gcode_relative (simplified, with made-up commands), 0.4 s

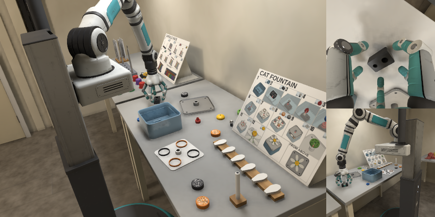R 441 361 37, 0 1 -100, 83 -56 0, 90, tips 0 -53 147, 50 -16 147, 31 43 147, -31 43 146, -50 -16 147. Base. Camera -122 -983 686, 36 82 -45, 87 -46 -14

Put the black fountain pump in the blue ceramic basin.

G91 G1 X-0.2 Y0.2 Z-9.1 A0.0 B0.0 C0.0 S89.9
